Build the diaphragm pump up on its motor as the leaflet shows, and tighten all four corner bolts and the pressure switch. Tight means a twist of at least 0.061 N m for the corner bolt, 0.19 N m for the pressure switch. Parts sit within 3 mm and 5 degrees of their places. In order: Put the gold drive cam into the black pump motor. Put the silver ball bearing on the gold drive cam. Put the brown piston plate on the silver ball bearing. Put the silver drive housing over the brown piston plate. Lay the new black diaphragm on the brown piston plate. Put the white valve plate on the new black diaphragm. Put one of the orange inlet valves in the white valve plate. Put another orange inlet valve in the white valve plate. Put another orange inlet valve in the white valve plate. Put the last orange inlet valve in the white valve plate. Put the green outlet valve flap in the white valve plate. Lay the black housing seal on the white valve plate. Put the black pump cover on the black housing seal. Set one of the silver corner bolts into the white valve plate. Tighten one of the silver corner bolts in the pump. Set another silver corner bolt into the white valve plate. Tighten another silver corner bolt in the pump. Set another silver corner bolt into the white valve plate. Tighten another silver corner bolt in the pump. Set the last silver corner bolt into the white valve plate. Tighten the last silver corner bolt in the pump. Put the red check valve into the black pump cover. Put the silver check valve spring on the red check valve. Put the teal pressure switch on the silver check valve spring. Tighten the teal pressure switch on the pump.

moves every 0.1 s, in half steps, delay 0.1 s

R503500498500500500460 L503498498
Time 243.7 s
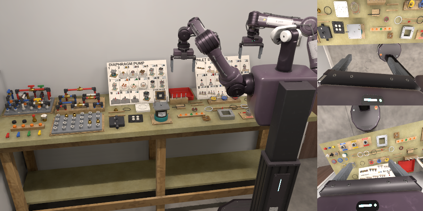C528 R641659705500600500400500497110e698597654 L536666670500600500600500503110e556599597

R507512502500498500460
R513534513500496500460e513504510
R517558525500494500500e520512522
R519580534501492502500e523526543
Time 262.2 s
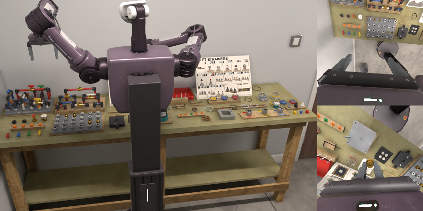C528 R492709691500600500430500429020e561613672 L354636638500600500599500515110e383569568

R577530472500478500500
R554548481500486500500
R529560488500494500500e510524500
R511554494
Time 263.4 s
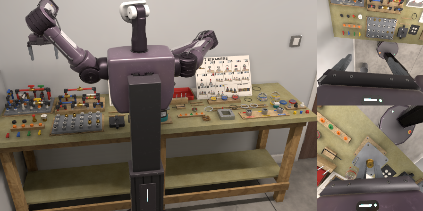C528 R506725685500600500441500420020e569620669 L354636638500600500599500515110e383569568

R498506501
R500506500
R502508499
R502508499
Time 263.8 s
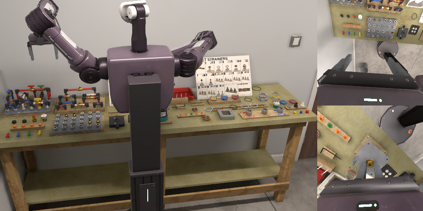C528 R506726686500600500441500420020e568621670 L354636638500600500599500515110e383569568

R503508498
R502510499
R502510499
R500508500
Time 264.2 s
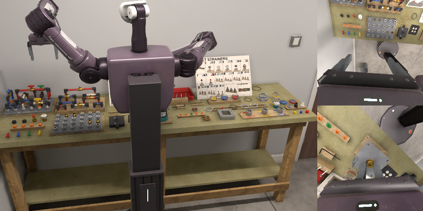C528 R506729686500600500441500420020e568622670 L354636638500600500599500515110e383569568

R502508499
R502506499
R500506500
hold
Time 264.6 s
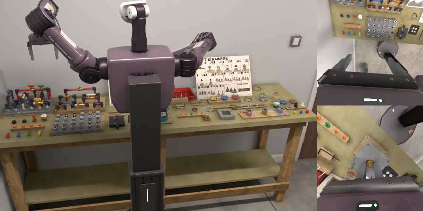C528 R506730686500600500441500420020e567623671 L354636638500600500599500515110e383569568

hold
R500502500
R500500500501500502515
R500498500501500502512
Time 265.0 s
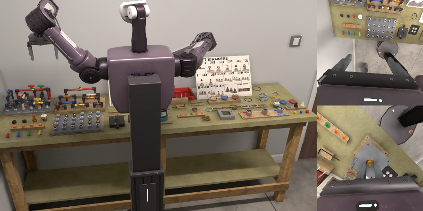C528 R506730686500600500441500420020e568623671 L354636638500600500599500515110e383569568

hold
hold
R502494496
R502474496
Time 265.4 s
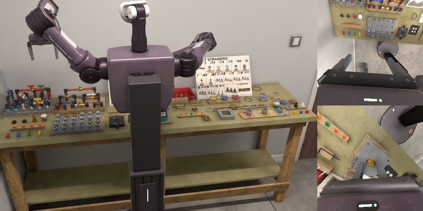C528 R505729686500600500441500420032e568622670 L354636638500600500599500515110e383569568

R500448497500500500522e505470493
R503422500e509456488
R508406501500502500500e518454481
R526408510500510500500e527460473
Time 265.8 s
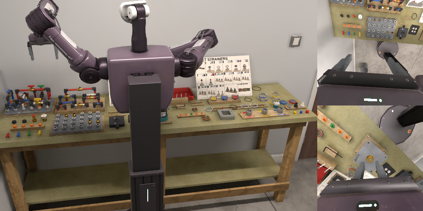C528 R506716686500600500441500420032e571614667 L354636638500600500599500515110e383569568

R545424521500518500500
R567452534500526500500
R586478544497532500500
R596498547497536500500
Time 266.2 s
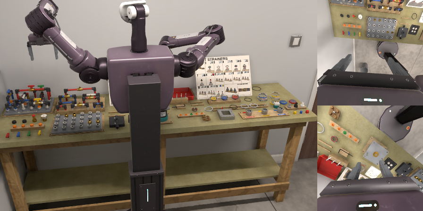C528 R517702692500600500428500430054e582611659 L354636638500600500599500515110e383569568

R598514547500536500500e538514470
R593532544502534499500e528518478
R586546542502532499500e520524487
R575564537502530499500e510528497
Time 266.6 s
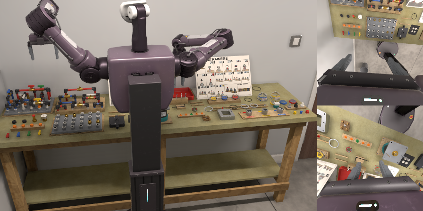C528 R538707702500600500412499452054e589616653 L354636638500600500599500515110e383569568

R567574536502526499500e499530508
R563578535500524500500e496530511
R562578533500524500500e496538511
R559576530502524499500e496546511
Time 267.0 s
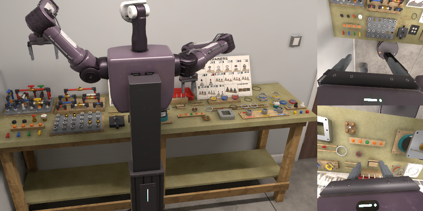C528 R553724710500600499404499471054e589623655 L354636638500600500599500515110e383569568

R554576526503524500500e490542513
R536586520503516500500e479538525
R517590512502508499500
R504574505
